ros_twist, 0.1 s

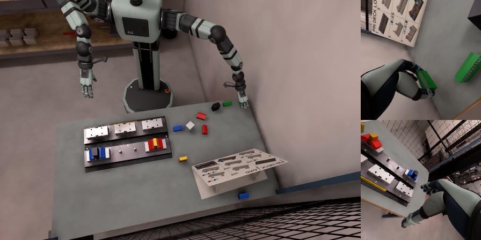R 539 -158 1178, 0 0 -100, 100 0 0, 81, tips 13 -10 103, 18 89 104, 3 90 105, -11 90 102. L 401 703 948, -8 33 -94, -96 -27 -1, 50, tips 13 -9 105, 18 -72 105, 4 -73 105, -11 -65 102. Base. Camera 1108 254 2129, -42 4 -91, -7 99 8

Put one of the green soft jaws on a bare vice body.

right_twist: {linear: {x: 0.000, y: 0.000, z: 0.000}, angular: {x: 0.00, y: 0.00, z: 0.00}}
right_gripper: {position: 0.081}
right_thumb: {thumb_x: 0.000, thumb_y: 0.000, thumb_z: 0.000}
right_index: {index_x: 0.000, index_y: 0.000, index_z: 0.000}
right_middle: {middle_x: 0.000, middle_y: 0.000, middle_z: 0.000}
right_ring: {ring_x: 0.000, ring_y: 0.000, ring_z: 0.000}
left_twist: {linear: {x: 0.105, y: -0.204, z: 0.051}, angular: {x: 0.02, y: -0.02, z: 0.27}}
left_gripper: {position: 0.036}
left_thumb: {thumb_x: -0.001, thumb_y: 0.024, thumb_z: 0.004}
left_index: {index_x: 0.000, index_y: -0.014, index_z: -0.001}
left_middle: {middle_x: 0.000, middle_y: 0.000, middle_z: 0.000}
left_ring: {ring_x: 0.000, ring_y: 0.000, ring_z: 0.000}
cmd_vel: {linear: {x: 0.000, y: 0.000}, angular: {z: 0.00}}
